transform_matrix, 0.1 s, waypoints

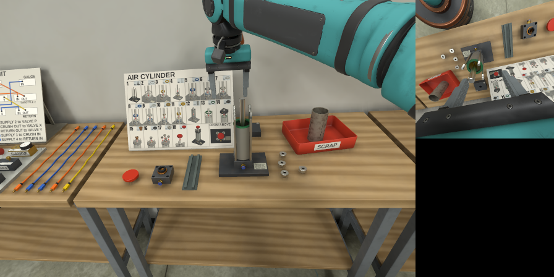R 581 174 275, 9 -2 -100, 25 97 0, 74. Base. Camera -18 317 539, 83 -10 -56, -17 -98 -9
matrix: -0.965 0.248 0.086 0.581 0.247 0.969 -0.023 0.174 -0.089 -0.001 -0.996 0.275; gripper: 0.074
base: 0.000 0.000 0.000

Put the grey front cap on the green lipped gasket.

matrix: -0.965 0.248 0.087 0.584 0.247 0.969 -0.018 0.258 -0.088 0.004 -0.996 0.244
